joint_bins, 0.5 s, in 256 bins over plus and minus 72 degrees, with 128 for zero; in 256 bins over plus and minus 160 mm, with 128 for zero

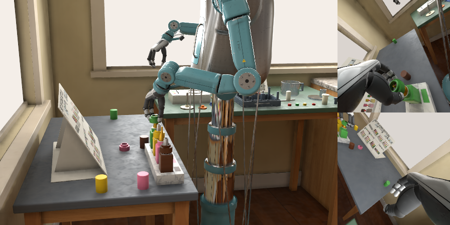R joints -37 52 36 114 80 -63 -34, 299 -449 278, 0 0 -100, 87 50 0, 35, tips 16 22 124, 21 72 126, 4 72 125. L joints -17 20 -7 120 -142 70 145, 290 179 159, -1 0 -100, -65 76 1, 34, tips 15 -21 124, 21 -70 125, 4 -71 125. Torso joints 575. Base. Camera 233 1664 588, 0 -96 -26, -100 -1 1

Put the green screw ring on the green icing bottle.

128 128 128 128 128 128 128 94 128 128 128 128 128 128 128 128 128 128 128 128 126 128 126 127 52 128 128 128 128 128 128 128 128 128 128 128 128 128
